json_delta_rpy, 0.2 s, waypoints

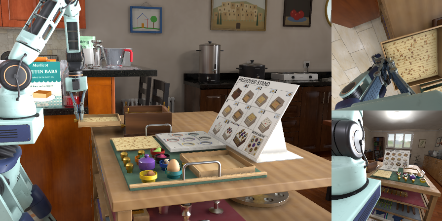R 238 330 76, 5 -1 -100, 100 -2 5, 4. Base. Camera 277 -1269 376, 22 96 -17, 97 -23 1

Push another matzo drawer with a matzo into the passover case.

{"arm": {"position": {"x": 5.3, "y": 0.8, "z": 0.0}, "rotation": {"roll": 0.0, "pitch": 0.0, "yaw": 0.5}, "grip": 0.00}, "base": {"forward": -0.1, "left": 0.2, "turn_left": 0.0}}
